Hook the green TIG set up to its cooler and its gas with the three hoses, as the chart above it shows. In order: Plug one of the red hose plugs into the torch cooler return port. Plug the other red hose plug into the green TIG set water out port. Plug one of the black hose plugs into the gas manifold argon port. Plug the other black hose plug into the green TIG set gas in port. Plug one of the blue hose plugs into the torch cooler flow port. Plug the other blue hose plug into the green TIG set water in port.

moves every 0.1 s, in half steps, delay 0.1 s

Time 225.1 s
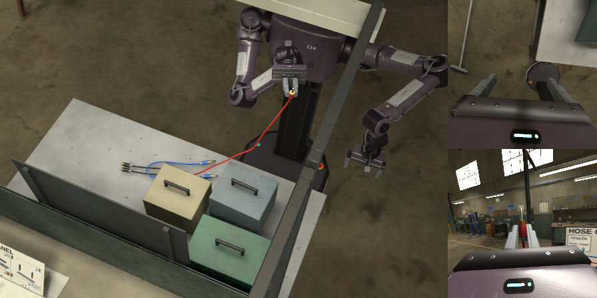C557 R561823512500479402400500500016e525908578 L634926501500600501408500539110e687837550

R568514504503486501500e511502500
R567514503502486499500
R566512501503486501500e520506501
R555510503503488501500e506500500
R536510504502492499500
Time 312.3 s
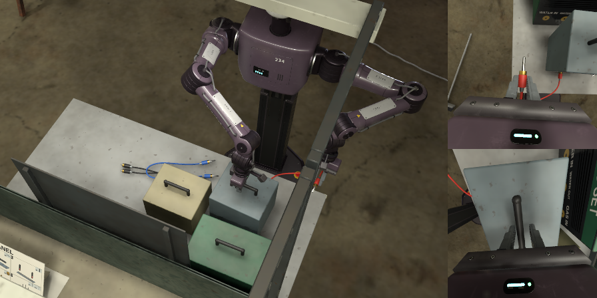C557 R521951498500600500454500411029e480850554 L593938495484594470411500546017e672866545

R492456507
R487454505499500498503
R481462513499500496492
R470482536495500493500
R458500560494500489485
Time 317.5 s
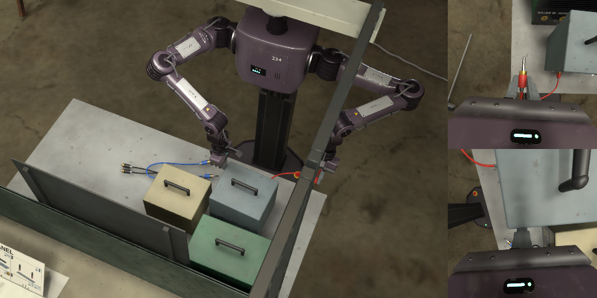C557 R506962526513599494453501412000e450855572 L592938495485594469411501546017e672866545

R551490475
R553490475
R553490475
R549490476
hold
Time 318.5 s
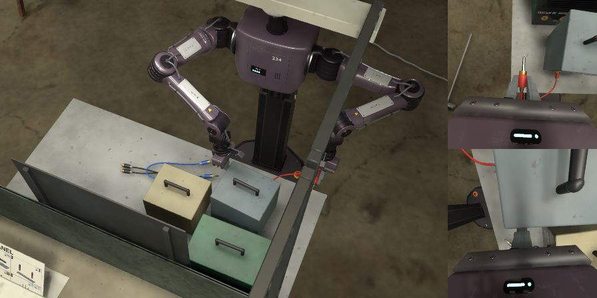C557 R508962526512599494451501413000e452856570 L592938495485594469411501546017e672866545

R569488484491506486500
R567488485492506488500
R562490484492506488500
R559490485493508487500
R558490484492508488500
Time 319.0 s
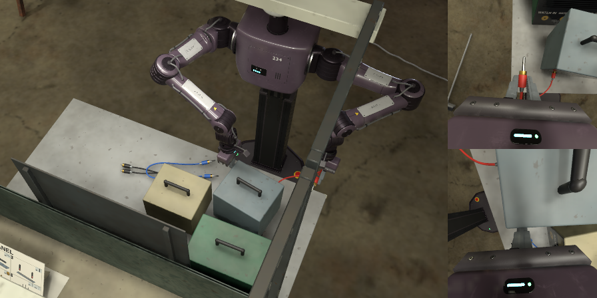C557 R514962528512599493444501417000e453857568 L592938495485594470411501546017e672866545

R560490483492508488500
R562488482492508488500
R563488480492508488500
R562488478491508486500
R560488477491508486500
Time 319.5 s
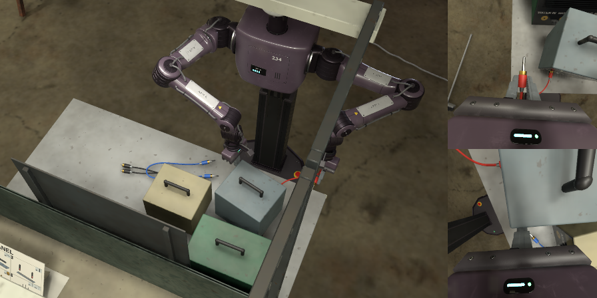C557 R520962530511599493438501422000e456859566 L592937496485594469411501546017e672866545

R556490478490508489500
R547490477
R540490475
hold
hold
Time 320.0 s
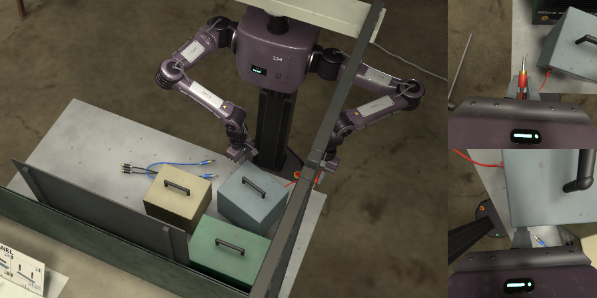C557 R523962531512599492434502425000e457859565 L592938496485594469411501546017e672866545

R544490474492504490500e501500497
R552490473492508490500
R556490474490508489500
R556490472490508489500
R555488470490508489500
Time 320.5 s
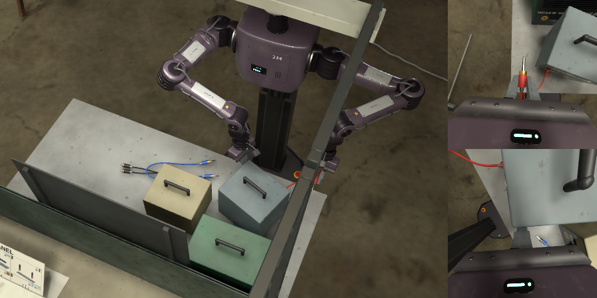C557 R527961531511599492430502428000e460860563 L592938496485594469411501546017e672866545

R555488470490510491500
R552488469490510491500
R551490469490508491500
R548492468490508489500
R550492467490510489500
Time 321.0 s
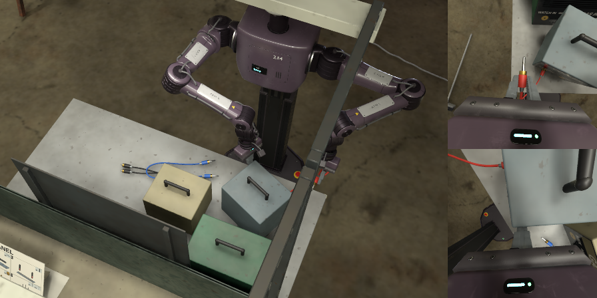C557 R532961531511599491425502434000e464861560 L592937496485594469411501546017e672865545

R551490465490510489500
R551490465490510491500
R550490467488510491500e514500493
R550490467488510491500
R546490469490510491500
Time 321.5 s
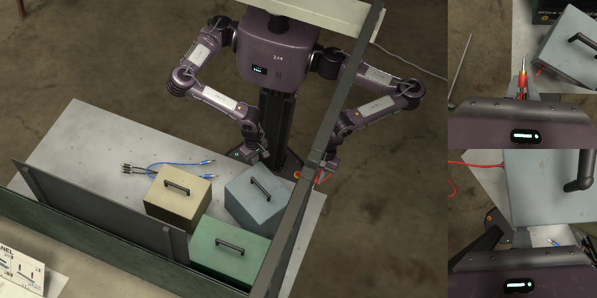C557 R538961530511599490420503440000e469862557 L592938496485594470411501546017e672867545

R545488467490510491500
R547490464488510491500
R548490462488510491500
R545490460488510491500
R545490460488510491500
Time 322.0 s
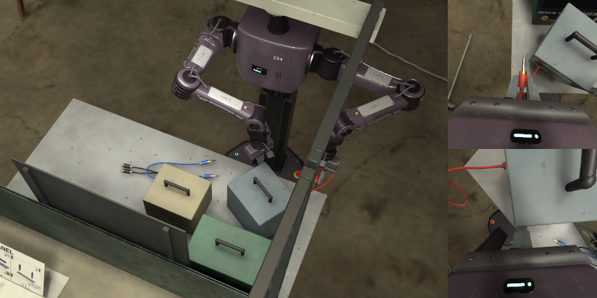C557 R544960530510599490415503447000e473863555 L592937496485594469411501546017e671866544

R543490459489510493500
R541490460489510493500
hold
R523492464
hold
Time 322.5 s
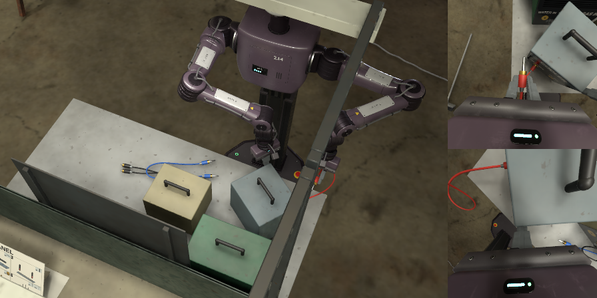C557 R548960529510599490413503452000e476864554 L593937496485594469411501546017e671866544

hold
hold
hold
R520492465489504493500
hold
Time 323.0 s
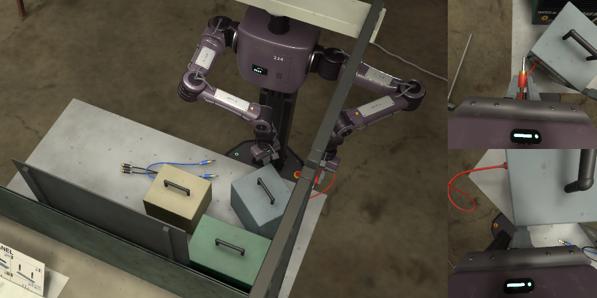C557 R548960529510599490412504452000e476864554 L592937496485594469411501546017e671866544

hold
hold
R510492488486502496500
R500490506
R486490520489498500500
R474482528492492503500e473478514
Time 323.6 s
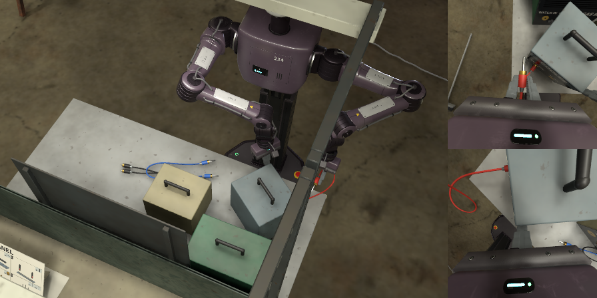C557 R548959529511598485412502452000e473863555 L593938494485594470411500546017e672866544

R470448523497484503500
R470418511501480502500
R473416501503478501500
R475430496503476501500e476454521
R473456490503472501500
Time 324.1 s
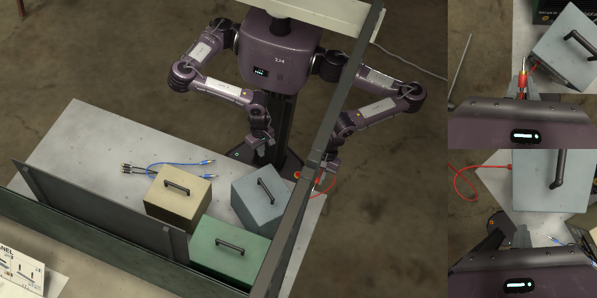C557 R541943532511598486421500438000e464851561 L593938495485594470411500546017e672866545

R470478487503470501500
R466486487500468500500
R462486484500466500500
R459488481500466500500
R458488477500468500500
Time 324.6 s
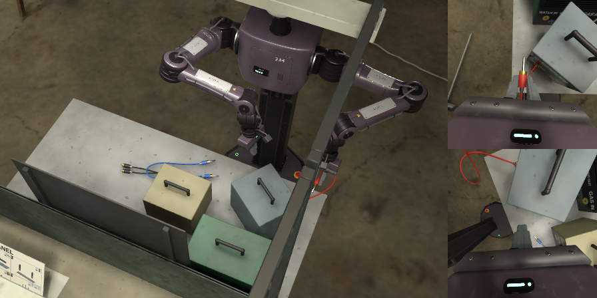C557 R532937527514599491444500417000e458848567 L593938495484594470411500546017e672866545

R458490471498468501500
R456494465498466501500
R451494462500466500500e498486507
R448492461500466500500
R449492459500466500500
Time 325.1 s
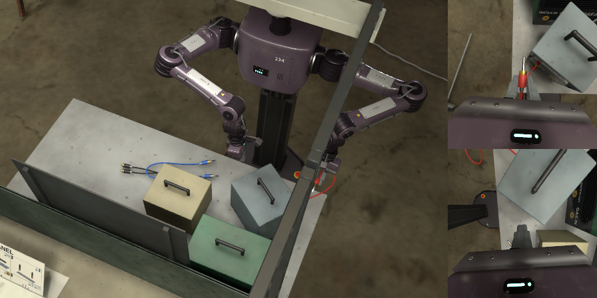C557 R519935517516599495472500404000e455844570 L593938495484594470411500546017e672866545

R448496457500466500500
R446496451498468501500
R443496446498468501500
R440498445500466500500
R437500442500466500500e545494471
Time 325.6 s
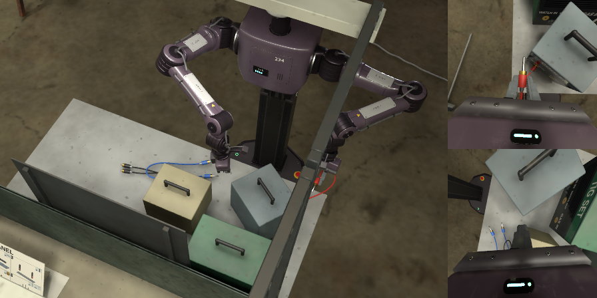C557 R505934503517598501504500400000e461843566 L593938495485594470411500546017e672866545

R434498439498466501500
R433494437498468501500
R448496449498474501500
R462496465498482501500
R480498486e529524481
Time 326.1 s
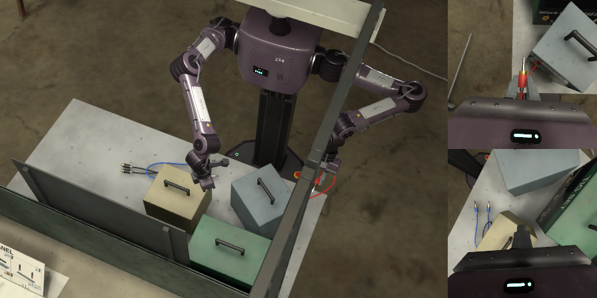C557 R489933486516598506532500405000e475844558 L593938495485594470411500546017e672866545

R494498500498498501500
hold
R498498505
hold
hold
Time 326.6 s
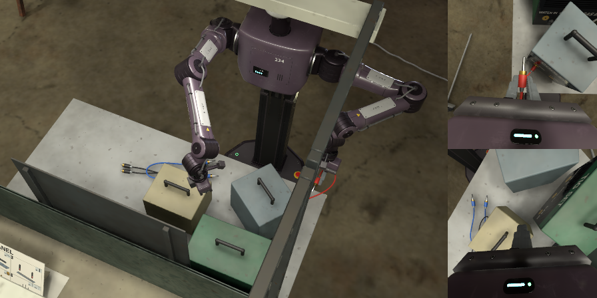C557 R487933485516599505534500406000e475846557 L593938495485594470411500546017e672866545

R499502504
hold
hold
hold
R498498505
B500502500
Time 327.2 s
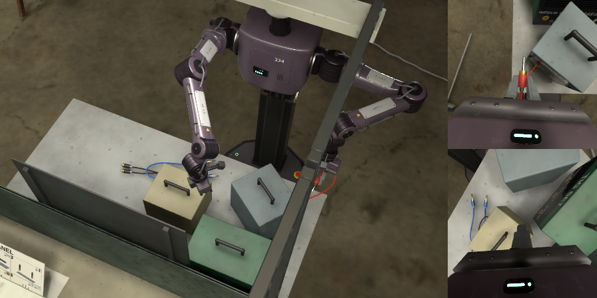C557 R487934485516599505534500406000e475846557 L593938495485594470411500546017e672866545

B500510500
B500522500
B500533500
B500541501
B500547501
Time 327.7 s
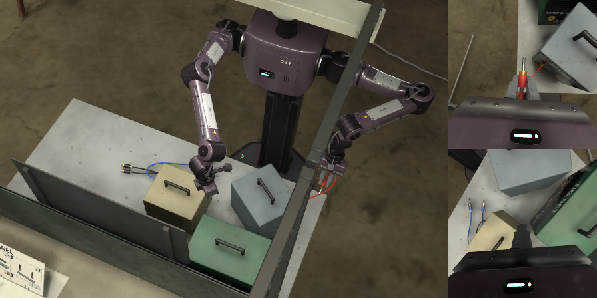C557 R499934480516599505534499406000e488846552 L605938490485594470411501546017e684866540

B500550501
B500550501
B499547501
B500542500
B500534500
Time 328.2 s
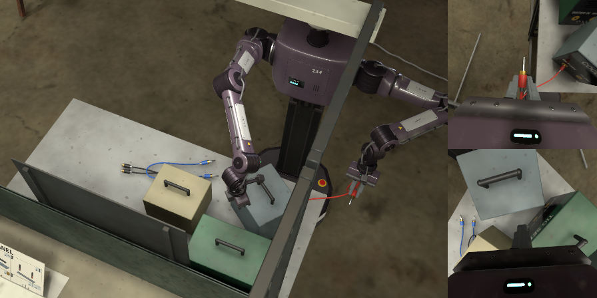C557 R525933470516599506534500406000e512846543 L631938480484594470411500546017e709866530

B500525501
B500514501
hold
hold
hold
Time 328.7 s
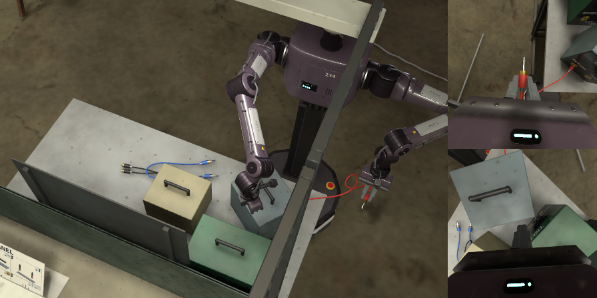C557 R531934467516599506535500406000e518846540 L637938478485594470411500546017e715866527

hold
hold
hold
hold
hold
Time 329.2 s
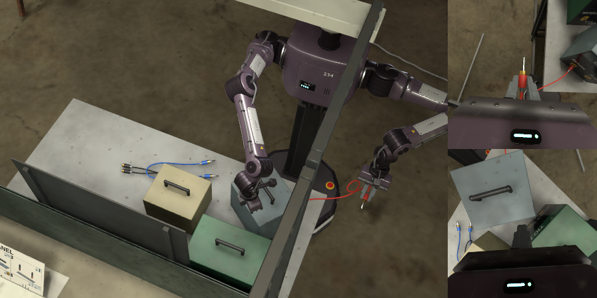C557 R532933467516599506535500406000e519846539 L638938477484594470411500546017e716866528

hold
hold
hold
R503500503
R501510497500496500500
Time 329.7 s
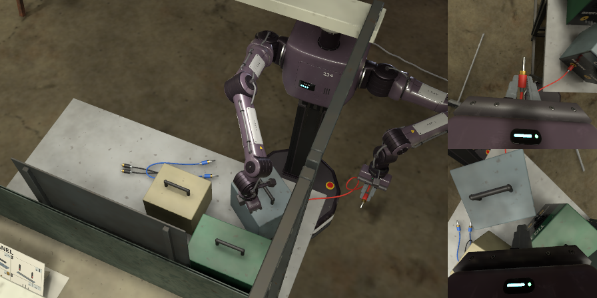C557 R531934467516599506534500406000e519846539 L637938478485594470411500546017e715866528

R497522491500492500500
R495534485499490498500
R491540482499488498500
R493546486500486500500
R497546491500484500500
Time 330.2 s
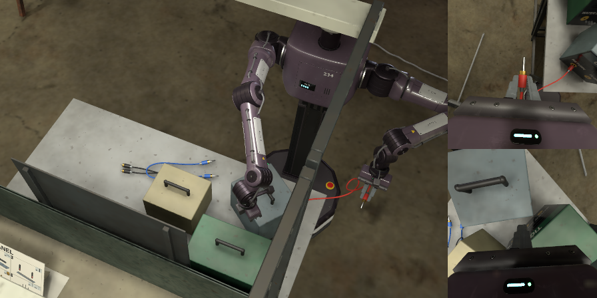C557 R530943462516598508544500410000e527856535 L637938478485594470411500546017e715866528

R500546500
R502548506e518552491
R501552508e521562493
R499550509e526564495
R498530507
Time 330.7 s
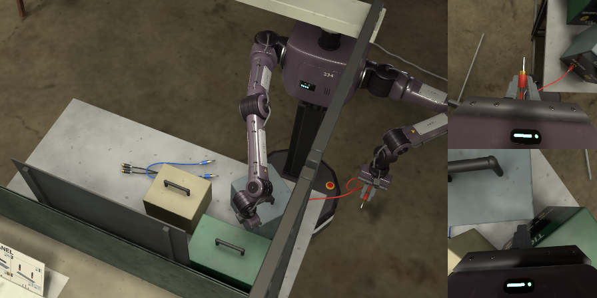C557 R530957461516598509548500412000e533870533 L637938478485594470411500546017e715866528

R500508506
hold
hold
R498498507
hold
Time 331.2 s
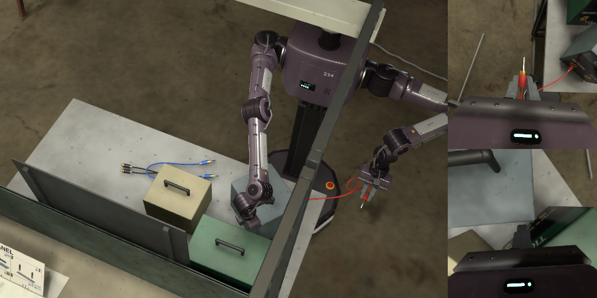C557 R530959461516598508548500412000e533871533 L637938478485594470411500546017e715866528

hold
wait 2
R501496508
R501496510
hold
hold
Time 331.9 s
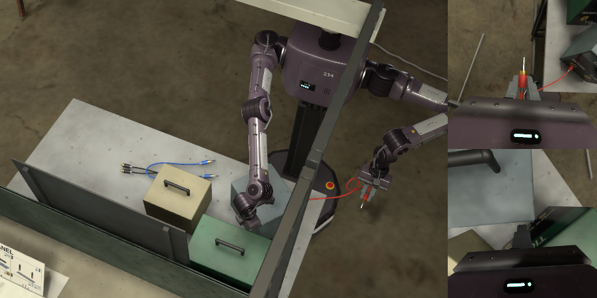C557 R530959461516598509548500412000e533871533 L637938478485594470411500546017e715866528

hold
R501498510
R507496513
R509494514
R511494513
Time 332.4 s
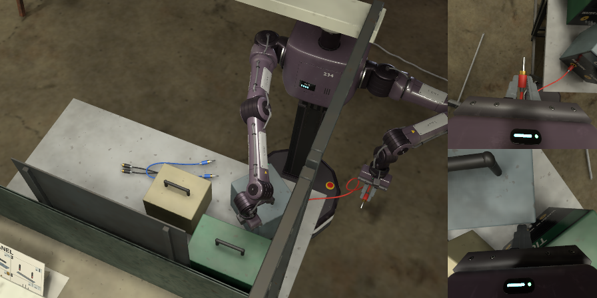C557 R532958462516598508548500412000e532869533 L637938478485594470411500546017e715866528

R511498513
R514500514499498498500
R519500517
R523498517
R528498520
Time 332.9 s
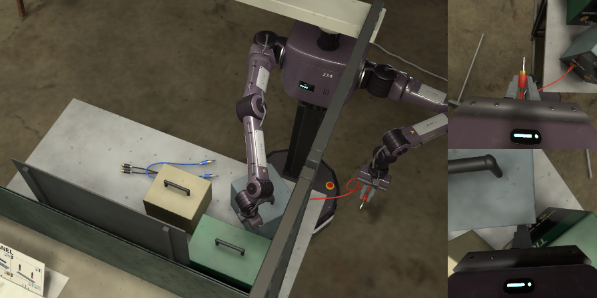C557 R532958463514599507548499412000e529867533 L636938477485594470411500546017e715866528

R531498523
R535500526
R539502527
hold
hold
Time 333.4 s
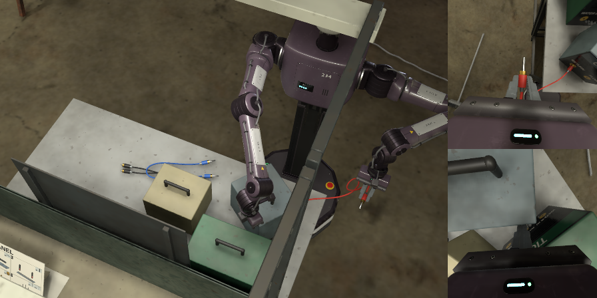C557 R531958463513599505547499412000e526865534 L636938477485594470411501546017e716866529

hold
R542502528
R544502529
R546502528
R549504530
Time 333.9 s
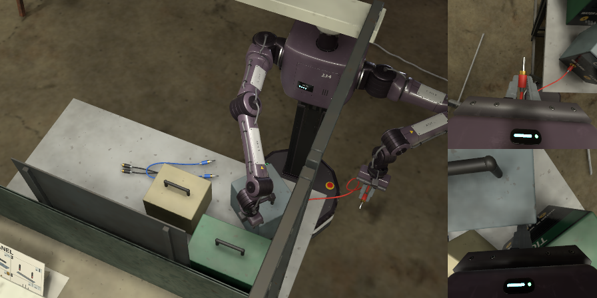C557 R531957463512599505547499412000e525864534 L636938477485594470411501546017e716866529

hold
hold
hold
hold
R546504528
R549504530
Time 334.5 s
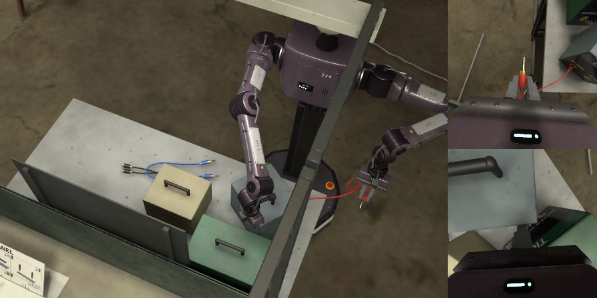C557 R532957463512599505547499412000e525864534 L636938477485594470411501546017e716866529

R551504531
R554502532
hold
hold
hold
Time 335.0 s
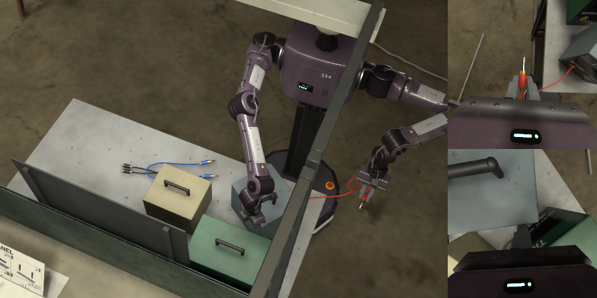C557 R533957463511599504547499412000e524863535 L636938477485594470411501546017e716866529

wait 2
R553506530509494488500
R561506529507490489500
R569508529507486489500
R573510532509486488500
R573510532509488488500
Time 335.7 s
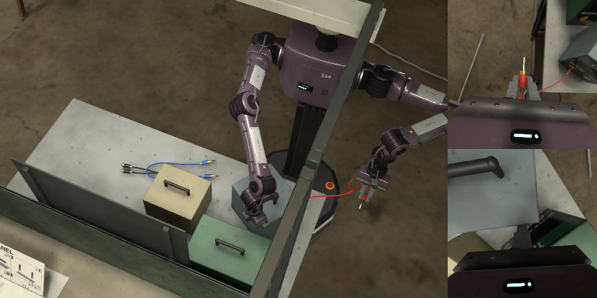C557 R535958463511599505552498414000e526864534 L636938477485594470411501546017e716866529

R573508534509488488500
R574508535509486488500
R575510537508486487500
R573512540510488486500
R572512543511488488500
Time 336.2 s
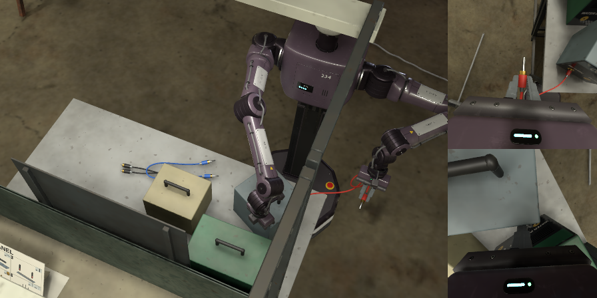C557 R541958462511599504559497419000e530864533 L636938477485594470411501546017e716866529

R572510543511486488500
R572510543511486488500
R571510545511488488500
R569510546511488490500
R567512546513486489500
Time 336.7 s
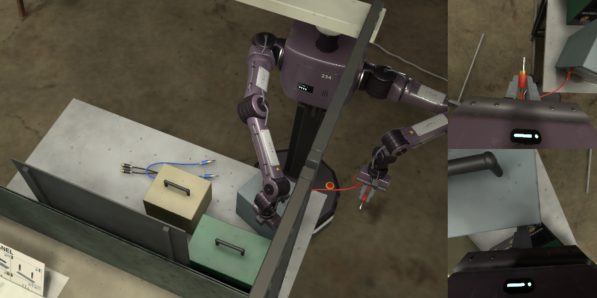C557 R547959461510599505565497424000e533864533 L636938477485594470411500546017e716866529

R567512546513486489500
R567512551511488488500
R565512553511488488500
R556510552
hold
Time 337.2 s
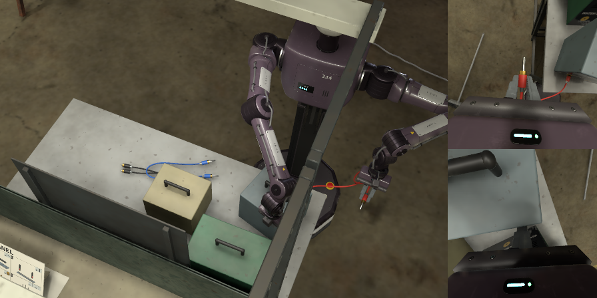C557 R553960461510599505572496430000e536864532 L636938477485594470411500546017e716866529

R541508551514496491500
R537510551
hold
hold
hold
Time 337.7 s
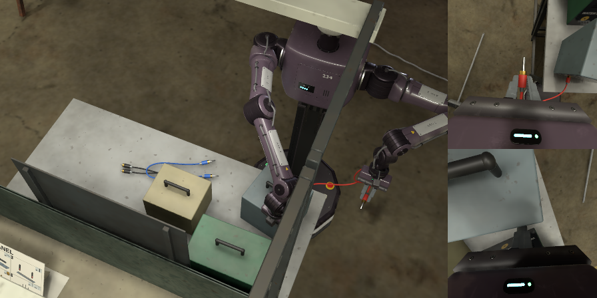C557 R555960462511599506572496431000e536864532 L637938477485594470411500546017e716866529

R539510552512494492500
R548510553512490492500
R553510555514488491500
R556508557514486491500
R557508559514486491500
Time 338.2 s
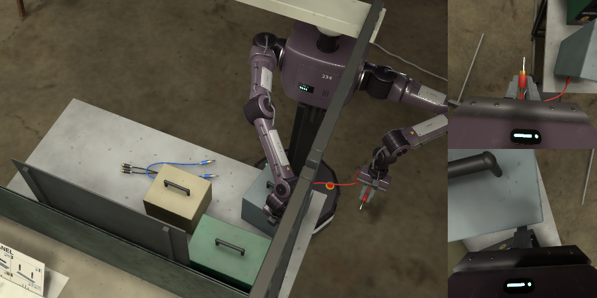C557 R557960462510599506575496435000e537864532 L636938477485594470411500546017e716866529

R555508561514488491500
R555508561516488490500
R553508562516488490500
R552508562514486491500
R552508562514486491500
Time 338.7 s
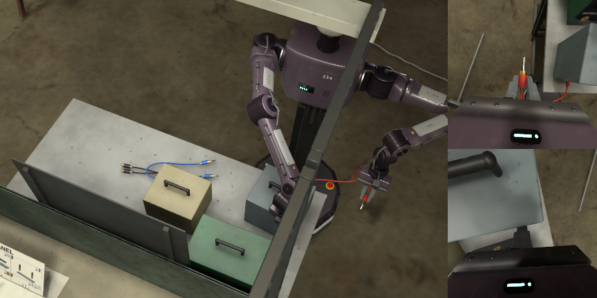C557 R563960463510599506581495442000e539863532 L637938477485594470411500546017e716866529

R550508563514488493500
R550506565514488493500
R550506565516488492500
R548508564516488492500
R547510562514488493500
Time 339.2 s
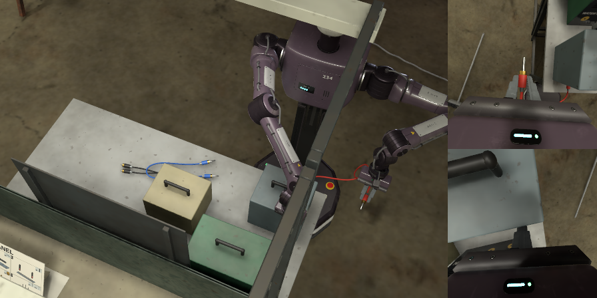C557 R569959465510599507586495449000e541861532 L637938477485594470411500546017e716866529

R546508564514488493500
R544508565514488493500
R541510564516488492500
R534510562
hold
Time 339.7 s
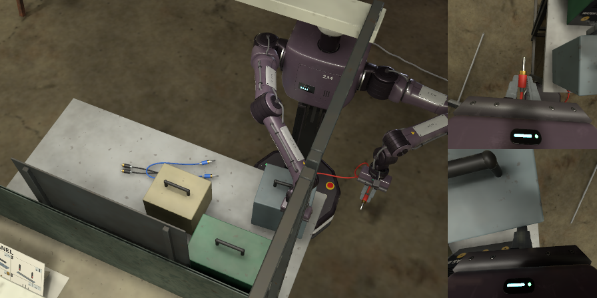C557 R574959467510599508590494457000e543861532 L637938477485594470411500546017e716866529

hold
R513508555 L500494511
hold
hold
hold
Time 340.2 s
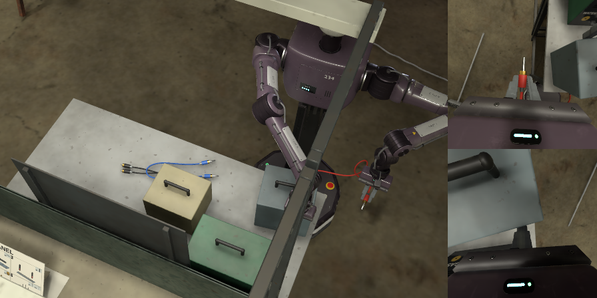C557 R578960468512599508590493458000e542861532 L638939477485594470411500546017e716866529

hold
hold
R474502535514500504500
R453500518513504506500
R434488510510510509500
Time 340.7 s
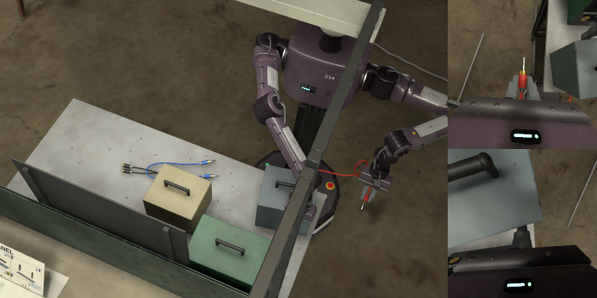C557 R576960468512599510590494457000e544863532 L638938477485594470411500546017e716866528

R433476496505514507514
R446456496501520504506
R462430501497524503508
R467416509498528505500
R468418518497528503495
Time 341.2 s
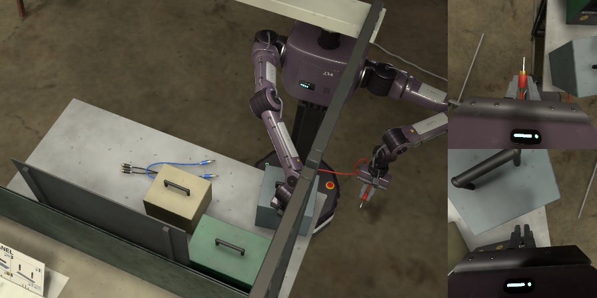C557 R562948467509599509581498442008e536854533 L637938477485594470411500546017e715866528

R463440521496530501500
R457464523498534501503
R455478522503536501500
R455484522503534501503
R454488520500534500500
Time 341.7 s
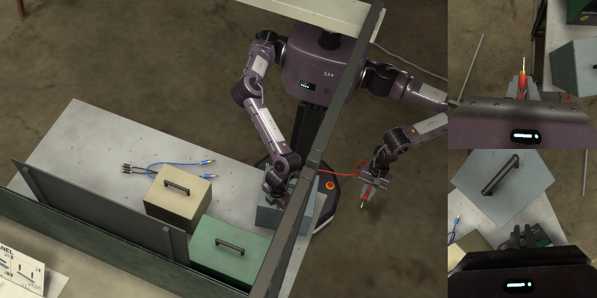C557 R551935471509599505559499419013e520848538 L637938478485594469411500546017e715866528

R454488520500536500503e459490521
R453486523500536500500
R452486525501534502503
R449488524501534502500e466492523
R447488525500534500500e469484526
